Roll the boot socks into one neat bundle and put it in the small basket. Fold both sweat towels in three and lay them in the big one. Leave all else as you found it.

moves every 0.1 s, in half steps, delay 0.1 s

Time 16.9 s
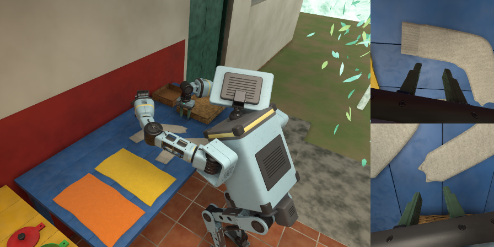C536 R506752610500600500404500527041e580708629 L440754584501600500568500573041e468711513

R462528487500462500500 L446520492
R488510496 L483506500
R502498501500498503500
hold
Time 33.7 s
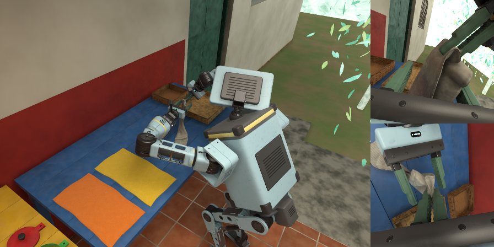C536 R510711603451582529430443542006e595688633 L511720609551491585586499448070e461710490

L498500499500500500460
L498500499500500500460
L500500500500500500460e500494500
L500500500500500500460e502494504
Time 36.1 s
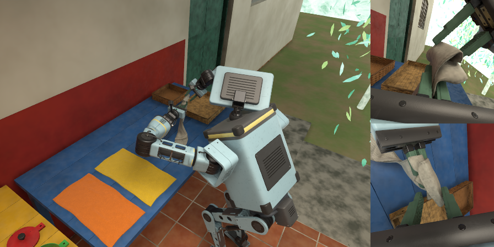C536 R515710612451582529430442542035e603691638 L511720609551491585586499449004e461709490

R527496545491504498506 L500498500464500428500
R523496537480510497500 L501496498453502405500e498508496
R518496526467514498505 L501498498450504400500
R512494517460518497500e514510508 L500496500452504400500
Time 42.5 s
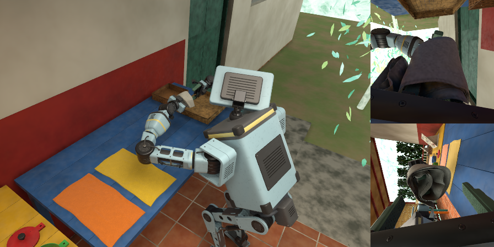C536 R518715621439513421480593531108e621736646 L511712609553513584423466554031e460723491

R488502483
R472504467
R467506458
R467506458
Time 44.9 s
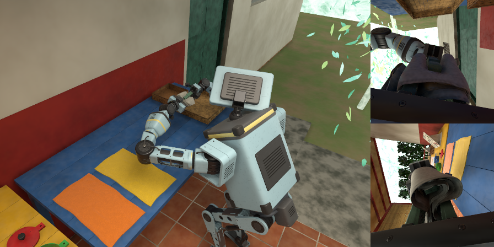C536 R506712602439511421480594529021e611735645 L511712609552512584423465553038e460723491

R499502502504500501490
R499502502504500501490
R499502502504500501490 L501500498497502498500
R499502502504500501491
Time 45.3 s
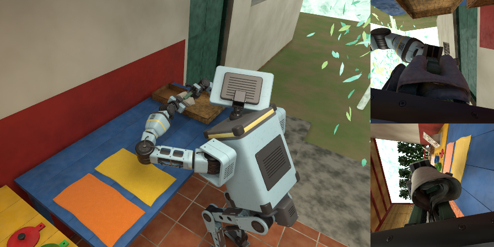C536 R507712602439512421481594529018e611735645 L511712609552512584423464553038e460723491

R499502502503500502491
R500502503505500504491
R500502503506500502491
hold
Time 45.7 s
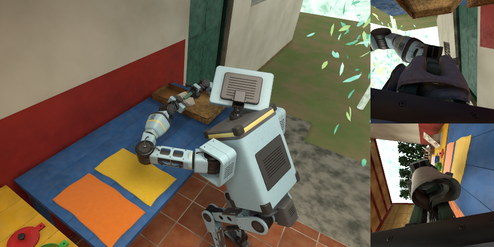C536 R507712602439512421481594529017e611735645 L511712609552512584423464553038e460723491

hold
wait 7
L488496479
L475494459495502496497e494498458
R500504507 L465490449495500496500e494500448
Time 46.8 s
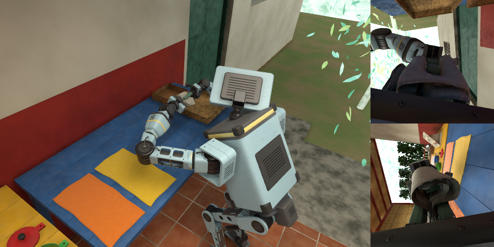C536 R506712601440512421481594528017e610735644 L510712607553512584423464553038e460724488

L459486445495500496497
L453484440
L447482431496498495496
R513508540506504502493 L445478427
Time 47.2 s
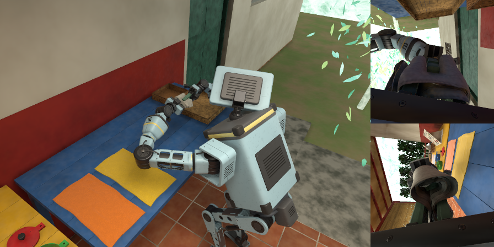C536 R505711597441511420480594528013e608735644 L506712600554514583424464555036e459725480

R512508541506504502494 L447476431
L466484455
L489494482
hold
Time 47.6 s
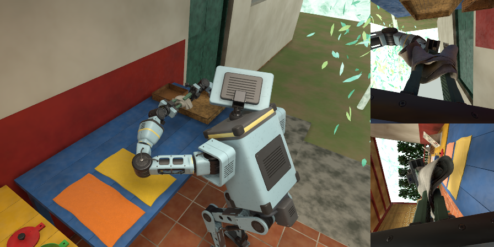C536 R506712603440512421480593530008e611735645 L498709589553513584423466554034e459726471

hold
hold
R501500498
hold
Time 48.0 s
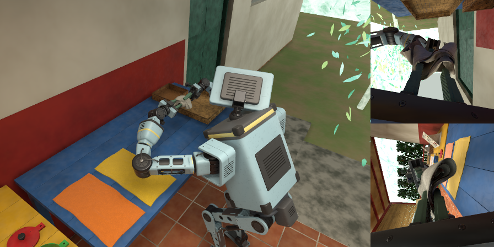C536 R506712603440513421480593530008e611735645 L498709589553513584423466554034e459727471

hold
hold
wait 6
R497510540497520490500 L525512496508518536507
R493522582493540482500e556480515 L550526490515534571500e498490533
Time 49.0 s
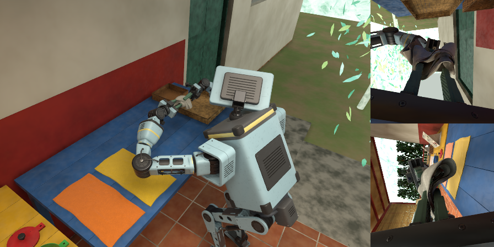C536 R506712603439513422481593531008e613734645 L499709589554514583425464555033e459727472

R495526601491548478500 L559532484518544583500e498484536
R494526598491548478500 L552534477519548582500e499482534
R491526596493548480500 L542536471520550580500
R490526597494548478500 L536536469520554577500
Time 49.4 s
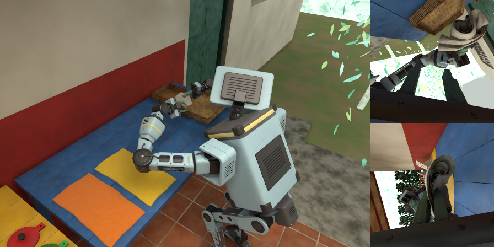C536 R505718624418520447506596527008e625728648 L510716585563539567480425563041e459724479

R493526600492550477500 L528536469518558576500
R493526600491550478500 L520534470518560573500
R494524598493548480500 L514530468516562569500
R492524598494548478500 L506530465514566565500e505472534
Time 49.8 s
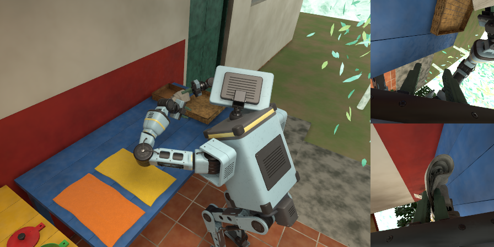C536 R503724645408532477529594515008e629719648 L516724578558565548548424544041e460720487

R493524600492548477500e488442496 L499528462512570564500e506466529
R494528598492548477500 L491524461509572562500
R495526601492550477500 L487518460506572559500
R492526601492550477500 L481514461501574556500
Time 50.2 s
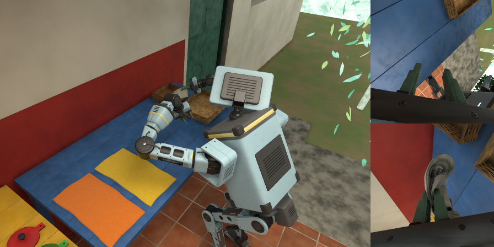C536 R502729666412546507546589496008e625709647 L515729570542586528590456501041e461714493

R493526600492548477500 L474508461495576554500
R493528597492548477500e433472483 L469502462492576551500e512452517
R492526598494550478500 L467494461487576548500e513424500
R490520590493546480500 L469490462485570544500e519410492
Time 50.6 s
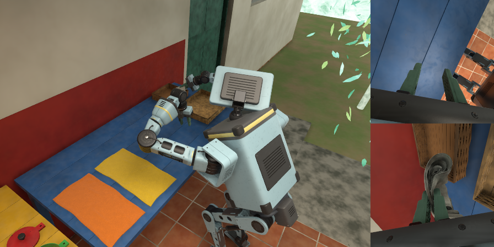C536 R501735688428561533555579473008e611704644 L509731562515598508586491450041e463704497

R495512554495530486500 L480492477488544526500e513442492
R498506516
R499502502
hold
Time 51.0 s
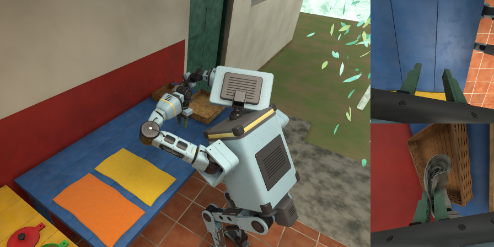C536 R500737698439567543554574461008e603703641 L505729557500600499570499429041e465696496

L500500500
hold
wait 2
R500502497
hold
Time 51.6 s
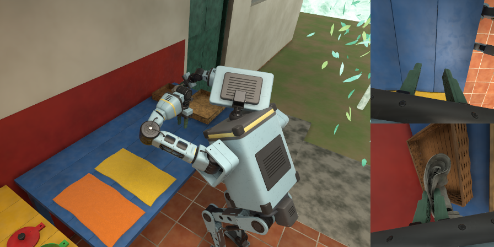C536 R500737698439567543555574462008e603703641 L505729557500600499571499429041e465696496

R500500500
hold
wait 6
B500499501
B501497502
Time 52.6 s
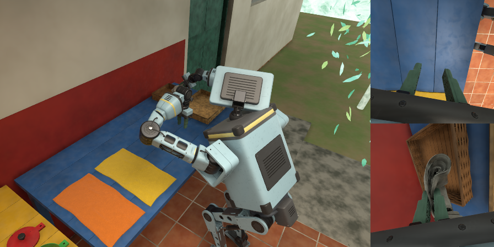C536 R499737698439567543555574462008e603704641 L505729557501600499571499429041e465696496

B501495503
B502494504
B502493504
B502492505
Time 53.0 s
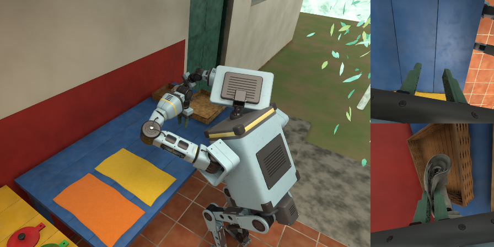C536 R499737699439567542555574462008e603704644 L506729559500600499571499430041e467696496

B502491505
B502491506
B503491506
B503490506
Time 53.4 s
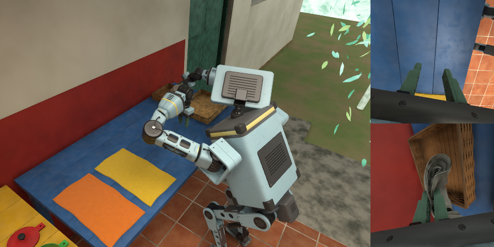C536 R498737700438567541556574463008e602704647 L507729560500600499573499431041e469696498

B503490506
B502490506
B502491506
B502492505
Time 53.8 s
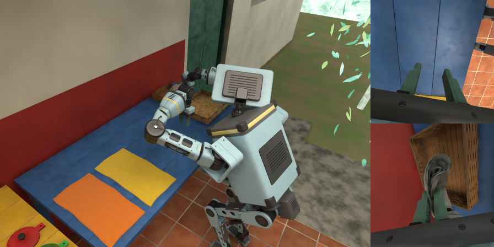C536 R496737702437567540556574464008e602704651 L509729563500600499574499433041e471696499

B502493505
B502494504
B501495503
B501496502
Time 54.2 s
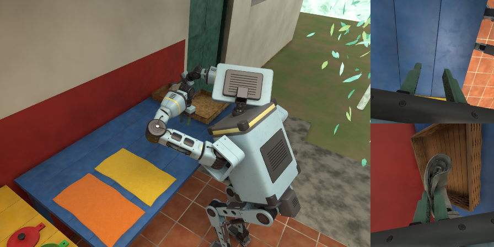C536 R495737704437567539557574465008e602704653 L509729564501600499575499434041e473696500

hold
hold
B500499501
B501497502
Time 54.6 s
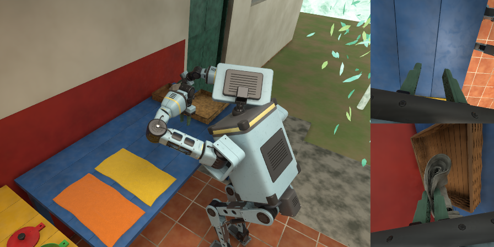C536 R495737704437567539557574465008e601704654 L509729564501600499575499434041e473696500

B501496503
B501494503
B502493504
B502492505
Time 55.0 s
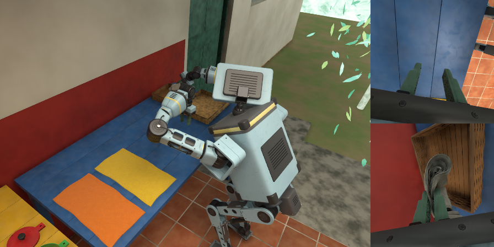C536 R494737705436567538557574466008e601704656 L510729565501600499576499434041e474696501

B502491506
B503491506
B503490506
B503490506
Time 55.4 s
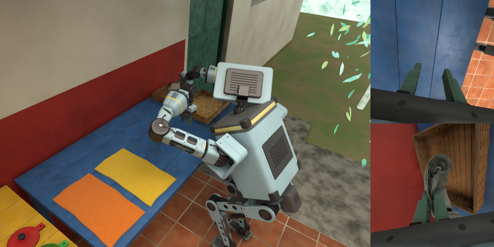C536 R493737706436567537558574467008e601703659 L511729567501600499577499436041e476696502

B502490506
B502491506
B502491506
B502492505
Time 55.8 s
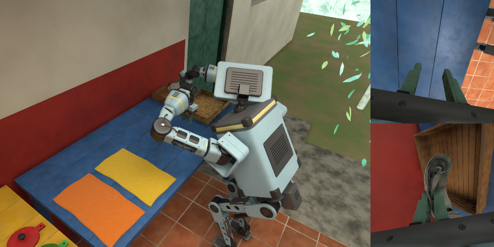C536 R491737708435567536558574468008e600704663 L512729569501600499578499437041e479696503

B502493504
B502494504
B502495503
B501496502
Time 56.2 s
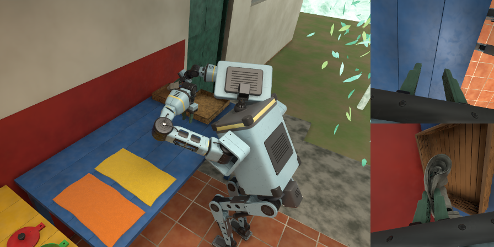C536 R490737709435567535559574468008e599704665 L513729571501600499579499438041e480696505

hold
hold
B500499501
B501497502
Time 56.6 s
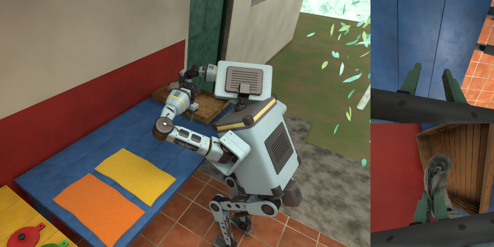C536 R490737709434567535559574468008e600704666 L513729571501600500579499438041e480696505

B501495503
B502494504
B502493504
B502492505
